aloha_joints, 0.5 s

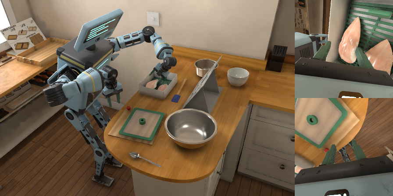R joints 150 58 -113 128 114 -87 100, 358 -248 194, 0 0 -100, -55 -83 0, 46. L joints 127 36 -123 88 -52 99 126, 421 258 80, -61 7 -79, 78 -8 -62, 72. Torso joints 457. Base. Camera 1042 -1283 1107, -33 74 -59, 93 37 -6
[2.214, 0.627, -2.142, 1.529, -0.904, 1.730, 2.208, 0.66, 2.626, 1.006, -1.965, 2.240, 1.988, -1.518, 1.738, 0.42, 0.457, 0.000, 0.000, 0.000]

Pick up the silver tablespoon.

[2.405, 0.681, -2.095, 1.702, -0.948, 1.633, 2.326, 0.66, 2.622, 1.005, -1.968, 2.239, 1.985, -1.515, 1.737, 0.42, 0.457, 0.000, 0.000, 0.000]
